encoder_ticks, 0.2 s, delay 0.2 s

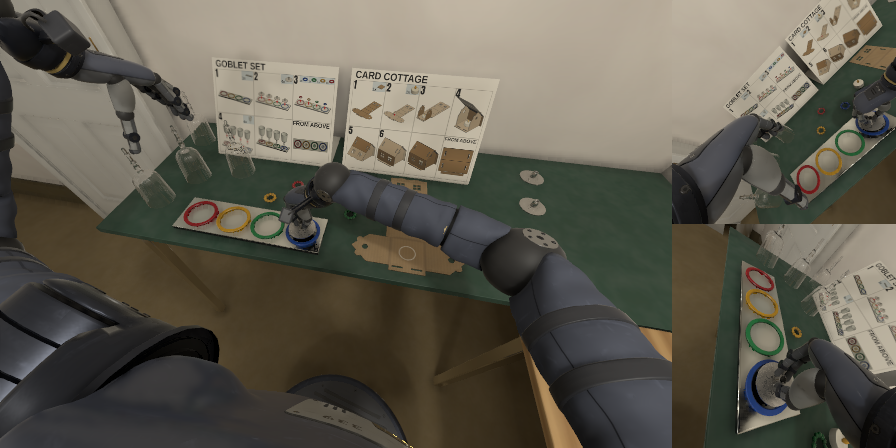R joints 73 -12 -89 70 63 -53 17, 461 271 53, 0 0 -100, 37 93 0, 7, tips 15 36 123, 24 58 125, 6 58 124, -10 43 56, -22 42 51. L joints 2 72 47 116 81 -105 13, 380 479 314, 0 0 -100, -100 0 0, 96, tips 15 12 123, 21 -106 124, 4 -106 125, -13 -107 122, -28 -104 102. Torso joints 633. Base. Head 23 51. Camera 120 30 558, 58 24 -78, 39 -92 0
2878,1911,1039,2844,2759,1444,2241,7,15,36,123,24,58,125,6,58,124,-10,43,56,-22,42,51,2065,2872,2583,3371,2975,850,2201,96,15,12,123,21,-106,124,4,-106,125,-13,-107,122,-28,-104,102,633,0,0,2048,2307,2633

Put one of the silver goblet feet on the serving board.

2870,1915,1035,2848,2752,1449,2243,0,16,45,121,23,53,123,6,54,123,-10,43,56,-21,41,52,2065,2872,2583,3371,2975,850,2201,96,15,12,123,21,-106,124,4,-106,125,-13,-107,122,-28,-104,102,633,0,0,2048,2307,2633
